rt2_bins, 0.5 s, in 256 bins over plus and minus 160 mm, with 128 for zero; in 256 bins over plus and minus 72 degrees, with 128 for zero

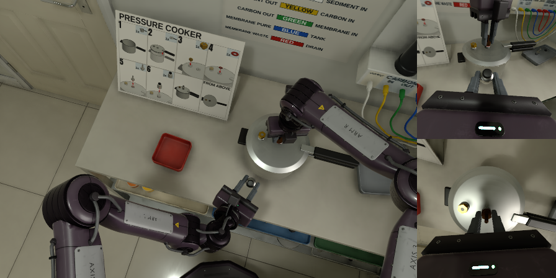R 589 -213 977, 0 0 -100, -3 -100 0, 23. L 459 -105 977, 69 -58 -43, -64 -77 1, 28. Camera 259 37 1912, 35 -3 -94, -8 -100 0

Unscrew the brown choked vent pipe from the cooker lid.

0 128 128 128 127 127 230 254 128 128 128 128 128 128 209
